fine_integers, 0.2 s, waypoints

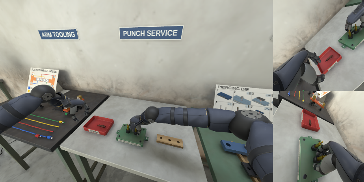R 572 36 48, 0 0 -100, 72 69 0, 28, tips 15 25 125, 21 68 125, 4 68 125, -13 69 122, -28 70 109. L 556 341 164, 0 0 -100, -93 38 0, 40, tips 15 -19 124, 24 -74 125, 6 -75 126, -10 -40 66, -21 -39 60. Base. Camera 141 6 550, 89 5 -46, 6 -100 0
57184,3616,4846,12332,28867,13,2787,1482,2531,12453,2122,6788,12519,411,6846,12543,-1283,6902,12176,-2751,7024,10884,55613,34099,16410,-17547,26051,55,3986,1520,-1947,12396,2384,-7411,12507,645,-7455,12552,-983,-4000,6610,-2109,-3942,5958,0,0,0

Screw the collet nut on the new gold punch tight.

57220,3579,4742,12375,28867,29,1895,1482,3131,12453,2122,6388,12519,411,6346,12543,-1283,6402,12176,-2750,6524,10884,55557,34132,16444,-17477,26099,71,3958,1530,-1953,12398,2353,-7365,12495,642,-7449,12556,-994,-4076,6544,-2066,-3904,5915,0,1,-8
